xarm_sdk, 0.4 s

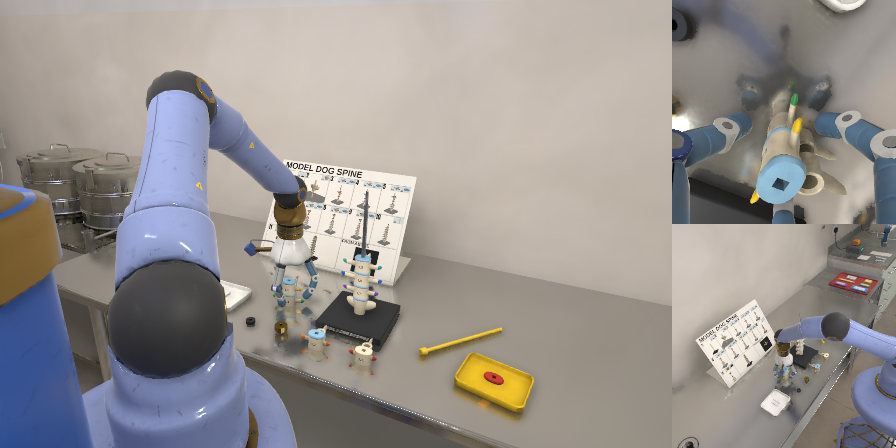R 567 -13 28, 0 0 -100, 95 -32 0, 57, tips 0 -37 147, 31 18 147, -32 18 147. Base. Camera -270 -190 525, 93 8 -35, 10 -99 4
arm.set_servo_cartesian([566.6, -13.5, 28.0, -179.9, -0.1, 71.5])
arm.set_gripper_position(341)
arm.move_thumb(0.0, -36.9, 146.9)
arm.move_index(31.4, 17.9, 146.8)
arm.move_middle(-31.7, 17.9, 146.8)
base.move(0.0, 0.0, 0.0)

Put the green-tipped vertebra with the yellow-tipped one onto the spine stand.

arm.set_servo_cartesian([566.8, -13.9, 19.4, -180.1, -0.2, 71.5])
arm.set_gripper_position(343)
arm.move_thumb(0.0, -36.6, 147.0)
arm.move_index(31.2, 18.2, 146.3)
arm.move_middle(-31.9, 18.3, 146.5)
